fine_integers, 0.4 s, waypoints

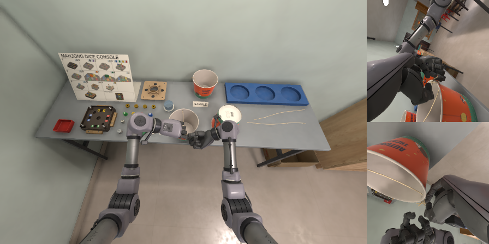R 483 -10 939, -3 99 12, -17 12 -98, 0, tips 14 42 108, 21 49 109, 5 44 64, -12 42 57, -28 39 52. L 496 11 966, 34 -41 -85, 35 89 -29, 4, tips 16 -33 108, 22 -60 109, 5 -44 74, -11 -41 66, -27 -38 60. Base. Head 0 62. Camera 224 0 1596, 47 0 -88, 0 -100 0
48296,-973,93948,-14447,1013,1640,0,1424,4167,10791,2102,4889,10890,500,4446,6435,-1166,4196,5731,-2754,3930,5236,49587,1096,96614,3957,26510,-5152,364,1554,-3297,10816,2201,-5955,10936,500,-4366,7386,-1134,-4053,6608,-2714,-3808,5959,0,0,0,15,10831

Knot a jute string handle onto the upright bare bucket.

48360,-1003,94046,-14580,1034,1645,0,1598,4576,10607,2102,4424,10587,500,4447,6426,-1148,4129,5778,-2713,3862,5304,50396,-927,97190,-2801,29015,-3928,239,1551,-3412,10767,2206,-5850,10888,500,-4335,7381,-1134,-3953,6609,-2714,-3708,5960,-2,18,2,18,10832
